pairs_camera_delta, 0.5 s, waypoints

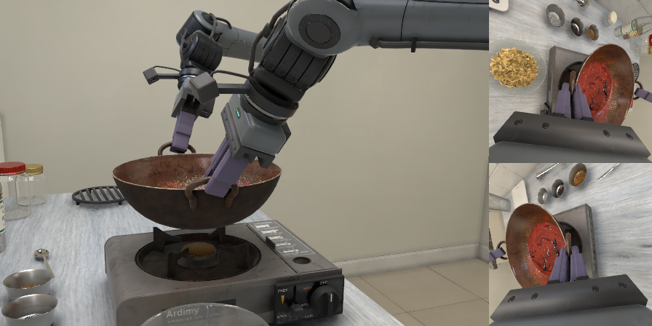R -124 -33 947, -17 92 -36, -34 28 90, 9. L -37 25 663, -48 73 49, -19 -63 75, 10. Base. Camera 403, 1 -98 -20

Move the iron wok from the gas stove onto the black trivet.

R: position x=-2 y=-3 z=+3 rotation rx=-0.2 ry=+0.6 rz=+0.3 grip=-9 | L: position x=-1 y=-2 z=+1 rotation rx=+0.6 ry=-0.1 rz=-0.4 grip=-10 | base forward=+9 left=-67 turn_left=+0.0
